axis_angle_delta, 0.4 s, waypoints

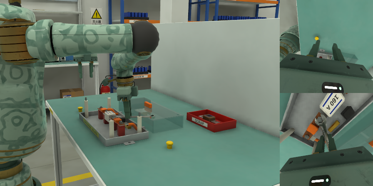R 454 -81 70, 8 -3 -100, 59 81 2, 13. L 407 323 171, 0 0 -100, 100 0 0, 42. Base. Camera 25 -1007 392, 45 87 -22, 89 -46 0

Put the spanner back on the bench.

right position: 1.2 0.1 2.4; rotation: 0.07 0.04 1.00 1.8; gripper: 0.0
left position: 0.0 0.0 0.0
base: 0.0 0.0 0.0
